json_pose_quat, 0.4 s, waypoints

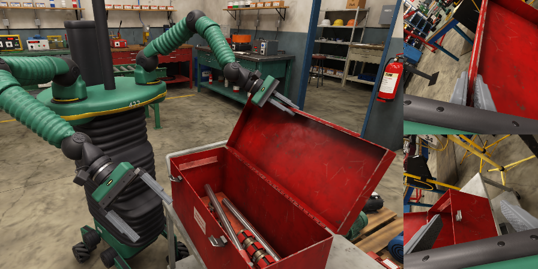R 697 -311 950, 79 21 -57, -30 -68 -67, 110. L 784 274 1097, 86 23 -45, -25 -58 -78, 13. Base. Camera 1118 -605 1395, -60 69 -41, 75 66 0
{"right": {"position": [0.697, -0.311, 0.950], "rotation": [0.264, -0.834, 0.298, -0.382], "gripper": 0.110}, "left": {"position": [0.784, 0.274, 1.097], "rotation": [0.321, -0.784, 0.330, -0.416], "gripper": 0.013}, "base": [0.000, 0.000, 0.000]}

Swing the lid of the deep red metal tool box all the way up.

{"right": {"position": [0.696, -0.312, 0.951], "rotation": [0.265, -0.834, 0.298, -0.382]}, "left": {"position": [0.798, 0.305, 1.076], "rotation": [0.241, -0.824, 0.305, -0.413], "gripper": 0.000}}
